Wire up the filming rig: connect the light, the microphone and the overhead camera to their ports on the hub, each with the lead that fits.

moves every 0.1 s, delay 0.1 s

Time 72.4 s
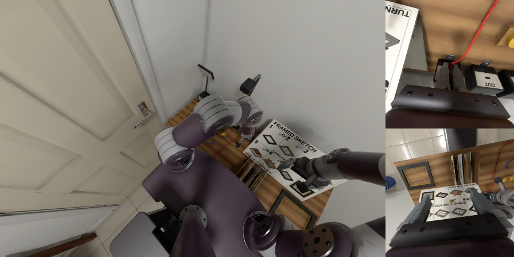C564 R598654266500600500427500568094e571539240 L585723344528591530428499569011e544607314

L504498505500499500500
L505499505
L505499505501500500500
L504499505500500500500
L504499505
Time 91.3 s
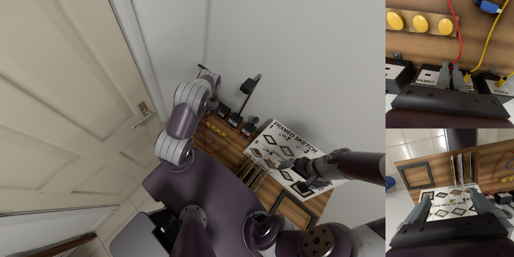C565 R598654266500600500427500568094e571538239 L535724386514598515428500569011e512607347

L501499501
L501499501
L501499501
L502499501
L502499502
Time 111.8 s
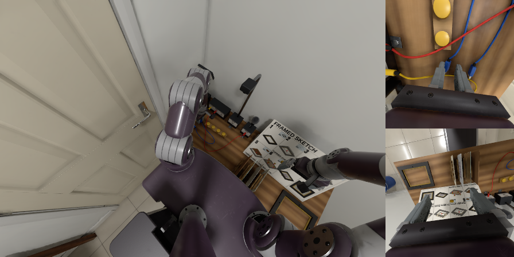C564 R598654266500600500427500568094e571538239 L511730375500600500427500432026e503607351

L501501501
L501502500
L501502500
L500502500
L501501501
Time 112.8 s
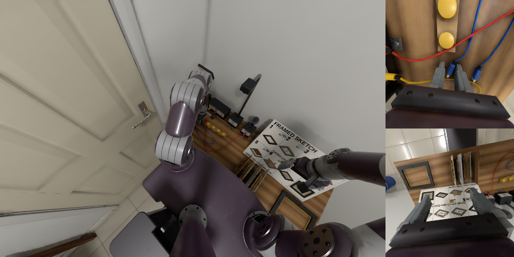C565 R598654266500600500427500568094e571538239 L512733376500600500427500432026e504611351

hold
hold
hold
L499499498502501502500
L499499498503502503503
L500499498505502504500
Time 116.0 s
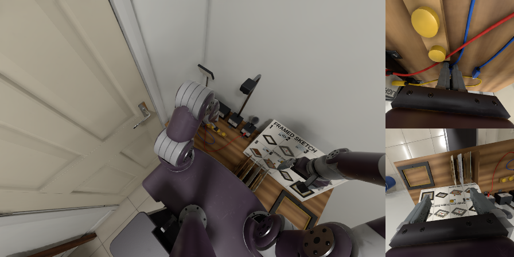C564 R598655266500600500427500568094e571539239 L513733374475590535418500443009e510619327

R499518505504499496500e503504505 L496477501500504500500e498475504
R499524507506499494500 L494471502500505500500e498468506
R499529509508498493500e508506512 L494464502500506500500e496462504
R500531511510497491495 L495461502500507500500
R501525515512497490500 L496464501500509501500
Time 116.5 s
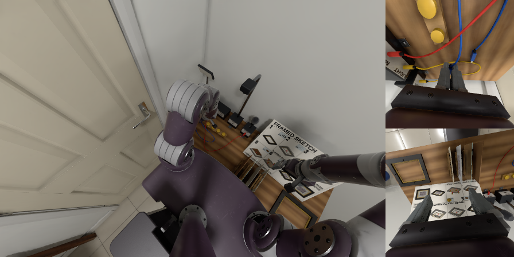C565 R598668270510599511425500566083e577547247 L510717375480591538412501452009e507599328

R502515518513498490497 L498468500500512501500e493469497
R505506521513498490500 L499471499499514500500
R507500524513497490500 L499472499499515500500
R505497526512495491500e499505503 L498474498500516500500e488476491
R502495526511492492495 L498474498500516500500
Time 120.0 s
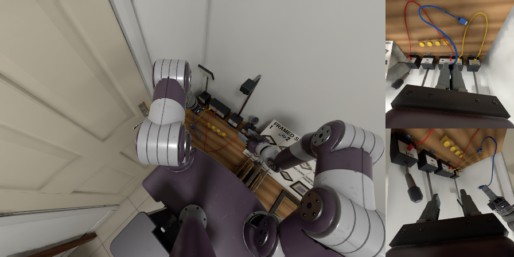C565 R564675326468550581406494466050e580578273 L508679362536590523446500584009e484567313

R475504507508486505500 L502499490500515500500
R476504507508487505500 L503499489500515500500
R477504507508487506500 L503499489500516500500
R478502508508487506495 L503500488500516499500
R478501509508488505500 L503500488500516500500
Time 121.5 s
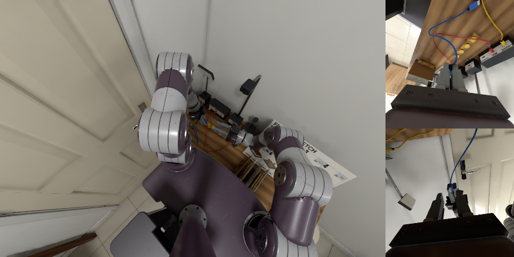C565 R528680338411503545455499411031e573614289 L513681344540591486533500594009e486568319

R495501497502496501500 L501499495500504499500
hold
L500499498
hold
hold
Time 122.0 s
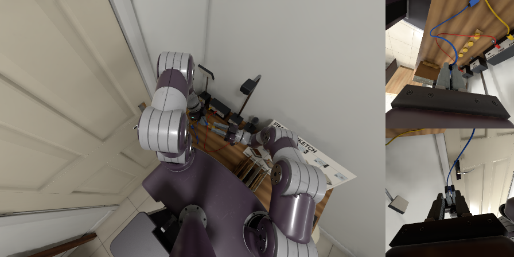C565 R525681338408500539461500408028e572617290 L514681343540590483540500592009e487568319

R499499500500500500503
R497498501500500500496
R495498501
R493498501500500500496
R492498502
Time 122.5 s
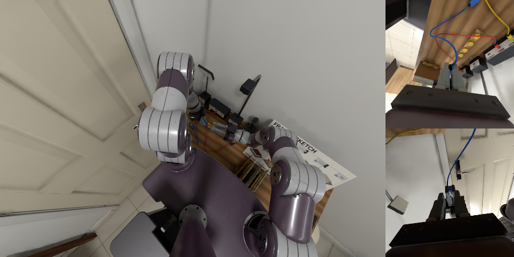C565 R524680338408500539461500408024e571617290 L514681343540590483539500592009e487568319

R491498502500500500497
R491499502
R493498502
R496498501
R497499500
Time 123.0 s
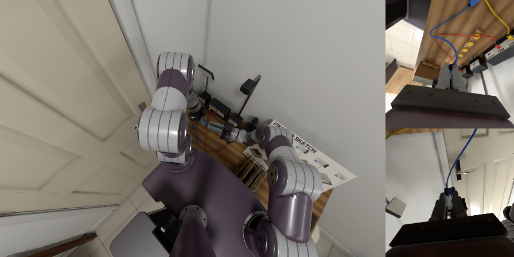C565 R520680340408500539461500408017e568617291 L514681343540590483539500592009e487568319

hold
R500499498500500500503
R500499498
hold
R500499499500500500496
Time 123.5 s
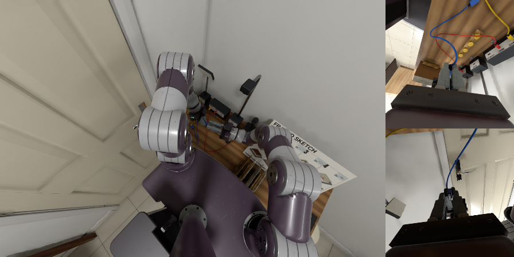C565 R519680341408501539461500408020e567616291 L514681343540590483539500592009e487568319

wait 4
R500499498
hold
R500499498
hold
hold
R500499499501500500484
hold
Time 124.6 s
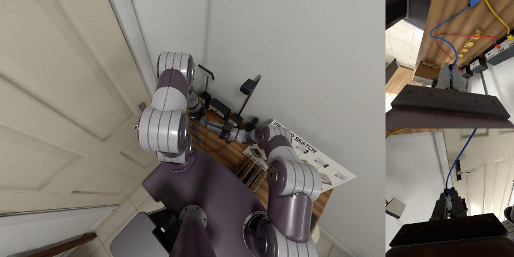C565 R519680340408501539461500408016e567617291 L514681343540590483539500592009e487568319

R500499498
hold
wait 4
L500499499500500500523
hold
hold
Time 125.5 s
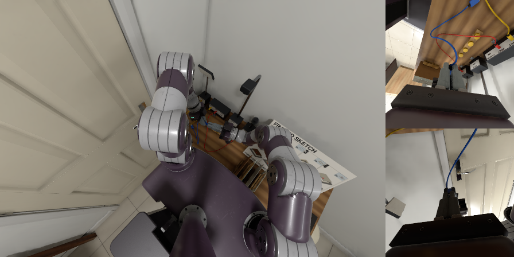C565 R519680340408500539461500408003e567617291 L514681343540590483540500592029e487568319

hold
hold
hold
R500499499495500502500
R500499499487500506500
R500499499478500510500
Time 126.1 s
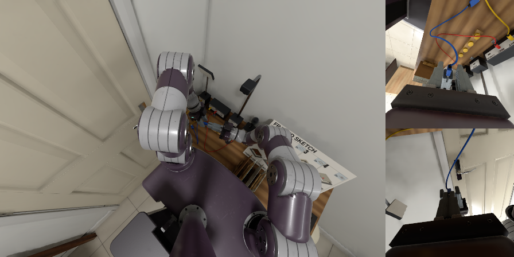C565 R519680340408500539461494408003e567616291 L514681343540590483540500592032e487568319

R500499499470500513500
R500499499466500514500
R500499498464500515500
R500499498463500516500
R500499498463500516500
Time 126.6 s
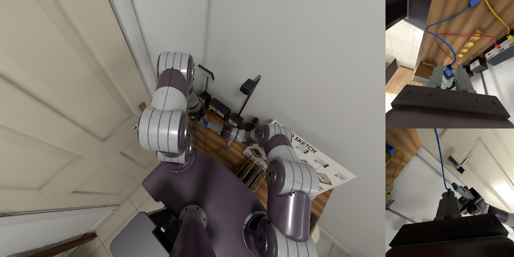C565 R519680340408500539471433432003e567616293 L514681343540590483540500592032e487568319

R500499498464500516500
R501499499465500515500
R501499499468500513500
R500499499474500511500
R500500498483500508500
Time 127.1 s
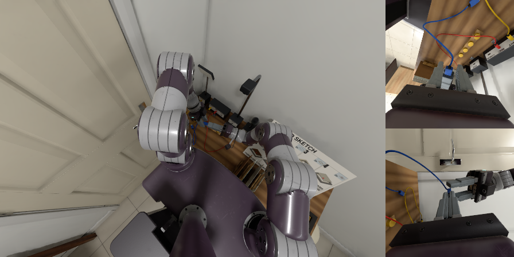C565 R519680340408501539495401490003e568615294 L514681343540590483540500592032e487568319

hold
hold
hold
R500498499500500500500
hold
L500499498
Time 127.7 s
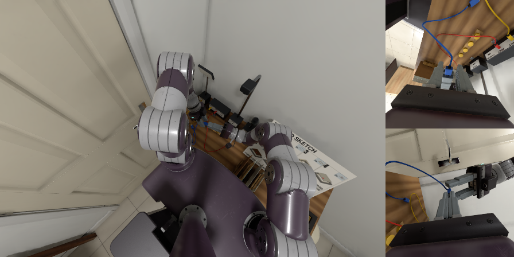C565 R519680340408500539500400500003e568616294 L514681343540590483540500592032e487568319

hold
L501499498
hold
hold
L500499498500500500492
hold
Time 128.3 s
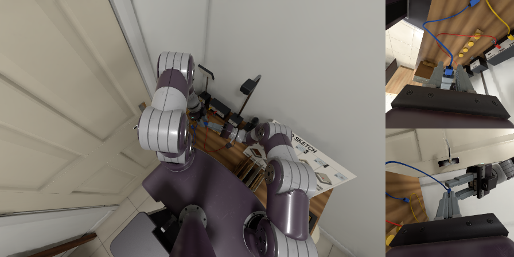C565 R519680340408500539500400500003e568616294 L514681342540590483540500592031e487568319

hold
hold
L500499498500500500476
hold
hold
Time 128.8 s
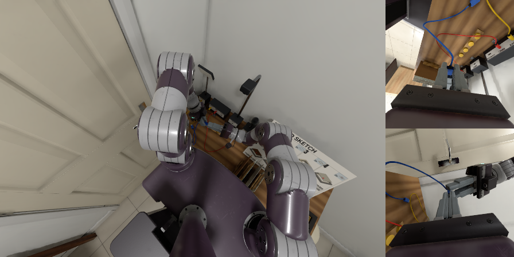C565 R519680340408500539500400500003e568616294 L514681342540590483539500592016e487568319

hold
hold
hold
hold
hold
R500499499500500500521
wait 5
R502499497
R505499495
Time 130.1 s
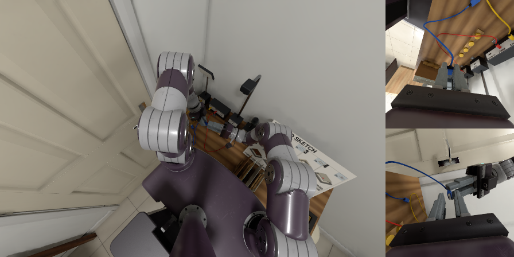C565 R519680340408500539500400500024e568616294 L514681342540590483540500592016e487568319

R510500494 L500499499
R515500493
R516500493
R512499493
R507499495
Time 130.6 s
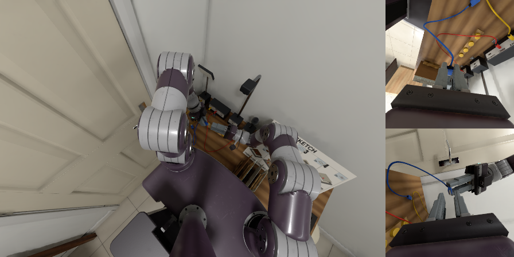C565 R526680338408500539500400500024e573616292 L514681342540590483540500592016e487568319

hold
hold
hold
R503497495500501500500
R507495490500502500500
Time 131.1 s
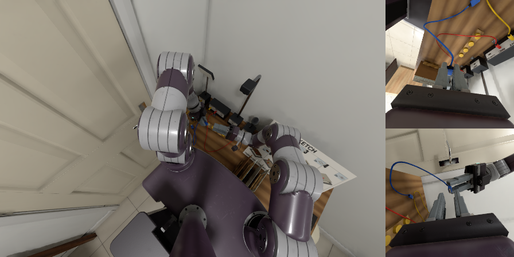C565 R527680336408500540500400500024e575615292 L514681342540590483540500592016e487568319

R510494485500504500500
R513493482500505500500
R518491478501505500500 L501499499500498500500
R522490475501506500500 L503499500500496500500
R523490473500507500500 L506499501500494501500
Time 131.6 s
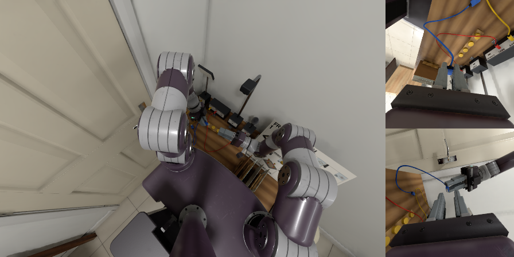C565 R535677327412500548500400500024e580610289 L514681342540590483538500593016e487568319

R522490473500507501500 L508500502501492501500
R521490473501507501500 L511502503501489500500
R521490473500507500500 L512504504500488499500
R521490473500507500500 L513505505500487500500
R520490474501507500500 L513506505501487500500
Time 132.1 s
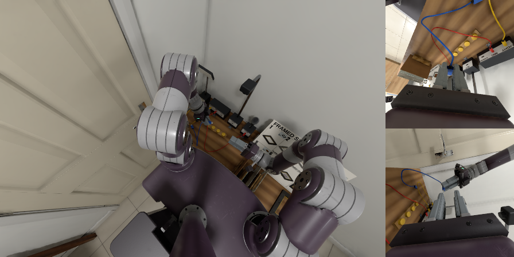C565 R547671313420501560500400500024e593603279 L520683345542590491520501598016e489569319

R518492476501506500500 L514507505501487500500
R515493480500504501500 L515508505501487500500
R511494486500503501500 L515510505501487500500
R507496490500502500500 L514510505500487499500
R503497495 L514511504500487499500
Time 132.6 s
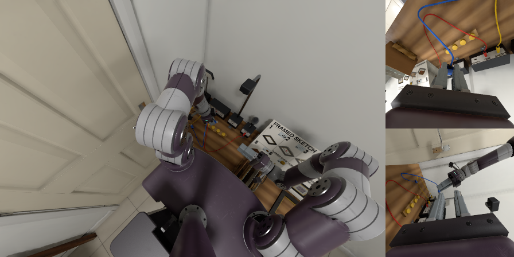C564 R555668303427500568500400500024e603600268 L528688348542591502494500600016e493573319

L515511504501487500500
L515511505501487500500
R500500499 L515512506501487500500
L516514505501486500500
L517515504500487500500
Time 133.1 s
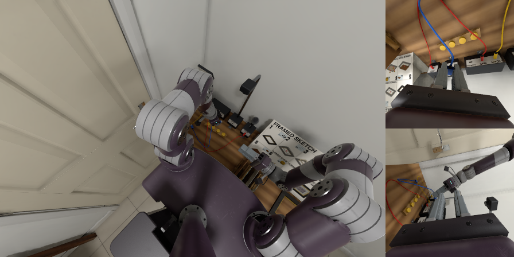C564 R556668302427500568500400500024e604600267 L538696352539591514467500594016e500581317

L517518504500487499500e518515507
L518521505501487499500e523516511
L519524505501487500500
L520526505501487500500
L521529504501487500500
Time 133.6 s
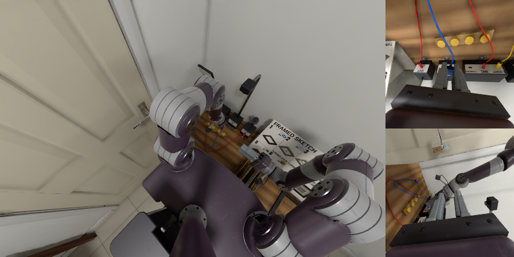C565 R556667302427500568500400500024e604599267 L548709354534591523444500583016e510593318

R499499498 L520530503501487499500
L518526502501489499500
L515521502501491500500
L511516501500494500500
L508511500501496500500
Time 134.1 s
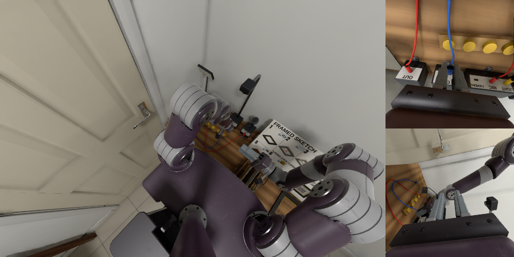C565 R556667302427500568500400500024e604599267 L557722356530591529430500571016e516607317

L504505500501497500500
hold
L500499499
hold
hold
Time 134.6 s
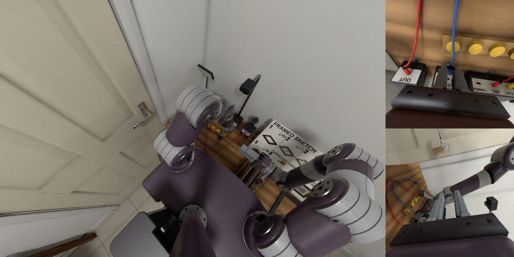C564 R556667302427500568500400500024e604599267 L559725356528591531428499569016e521609319

hold
L499499501
R499500500
hold
R499499500
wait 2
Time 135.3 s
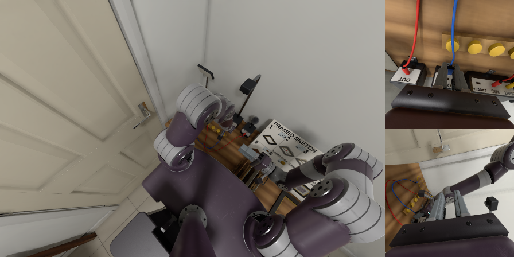C565 R556667302427500568500400500024e604599267 L559725356528591531428499569016e521609319

L500499500e501500502
L501500501500500499500e502500504
L502500503
L502500503
L503498504
L503499503
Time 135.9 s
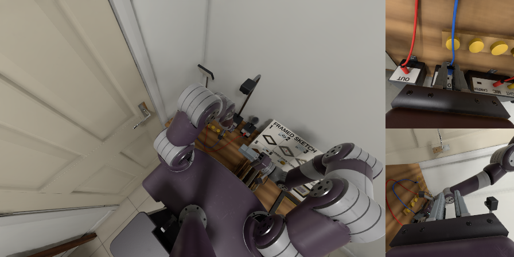C565 R556668302427500568500400500024e604599267 L560725358529591531428500569016e522610320

L503499503
L503499503
L502499502500500499500
L501499501
L501499501
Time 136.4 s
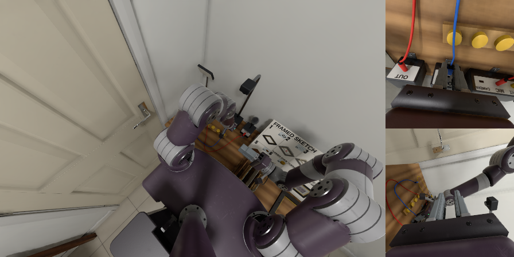C565 R555668302427500568500400500024e604599267 L562725360530590531428500569016e522610321

L501499501
L501499501
L500499501
L500499501
L500500500
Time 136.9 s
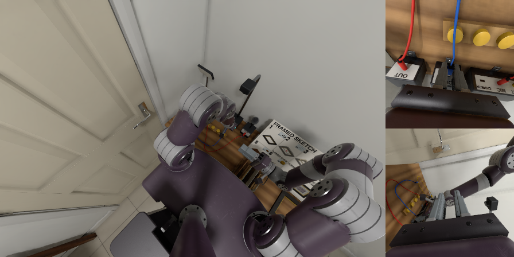C564 R556668302427500568500400500024e604599267 L563725361530590531428500569016e522611321

L499500499
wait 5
L499499499
L499499498
hold
hold
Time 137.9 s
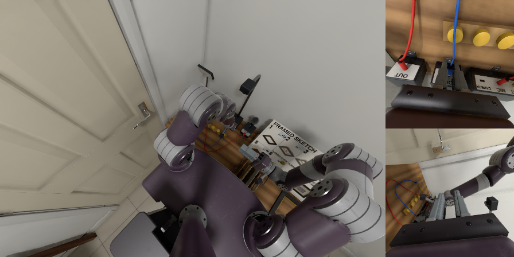C565 R556668302427500568500400500024e604599267 L563725360530590531428500569016e522611321

L500498500
L501498501
L501499501
L501499501
L501499501
L502499502
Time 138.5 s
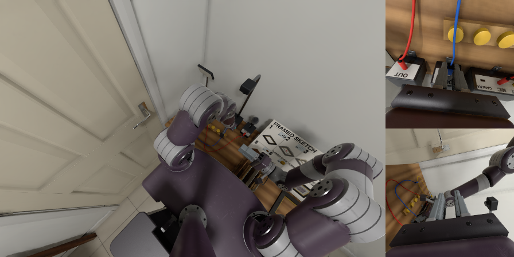C564 R556667302427500568500400500024e604599267 L563725361530590531428500569016e523610322

hold
L500499500500500500500
hold
hold
hold
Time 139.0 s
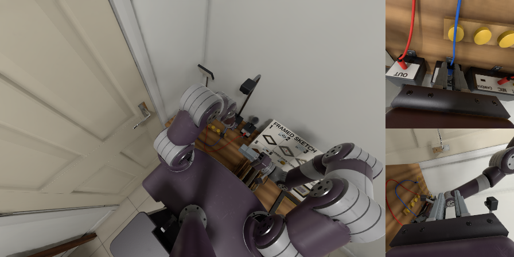C564 R556667302427500568500400500024e604599267 L563725361529591530427500569016e523610322

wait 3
L501499501
L503499503
L504499504
L504499504
L504499505
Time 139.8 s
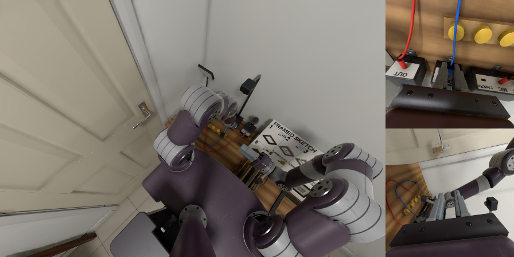C564 R556667303427500568500400500024e604599267 L564725362529591530427500569016e524610323

L504499505
L505499506
hold
L503499504
L504499504
